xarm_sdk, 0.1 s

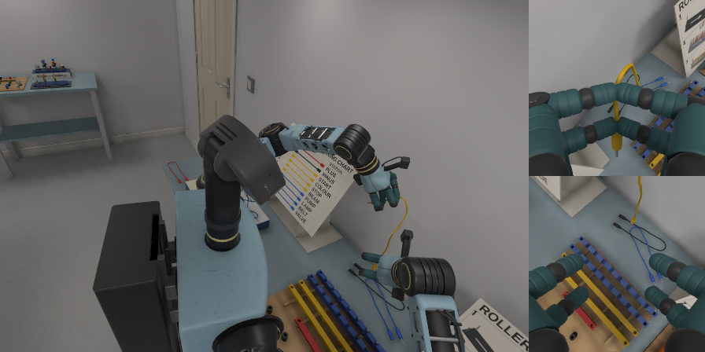R 447 -53 304, 33 55 -77, 86 -51 0, 56, tips 19 -37 119, 19 36 119, -19 36 119, -19 -37 119. L 526 78 406, 65 -26 -72, -52 -83 -17, 0, tips 19 4 109, 19 -6 108, -19 -6 108, -19 7 108. Base. Camera -4 -363 862, 27 77 -58, 96 -27 9
right.set_servo_cartesian([447.4, -52.9, 304.4, 179.7, -40.0, 59.5])
right.set_gripper_position(430)
right.move_thumb(18.6, -36.6, 119.2)
right.move_index(18.6, 36.1, 119.1)
right.move_middle(-18.6, 36.2, 118.9)
right.move_ring(-18.6, -36.5, 118.8)
left.set_servo_cartesian([525.7, 78.3, 406.2, -166.4, -42.6, -41.4])
left.set_gripper_position(0)
left.move_thumb(18.6, 4.4, 108.6)
left.move_index(18.6, -5.6, 108.4)
left.move_middle(-18.6, -6.3, 108.0)
left.move_ring(-18.6, 6.6, 107.9)
base.move(0.0, 0.0, 0.0)

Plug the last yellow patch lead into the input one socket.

right.set_servo_cartesian([447.4, -52.9, 304.3, 179.7, -40.0, 59.5])
right.set_gripper_position(433)
right.move_thumb(18.6, -36.4, 118.5)
right.move_index(18.6, 36.4, 119.1)
right.move_middle(-18.6, 37.0, 119.2)
right.move_ring(-18.6, -36.6, 118.8)
left.set_servo_cartesian([525.6, 72.7, 426.9, -175.0, -46.6, -27.9])
left.move_thumb(18.6, -9.0, 95.9)
left.move_index(18.6, 13.1, 88.9)
left.move_middle(-18.6, 11.7, 90.0)
left.move_ring(-18.6, -11.3, 89.9)
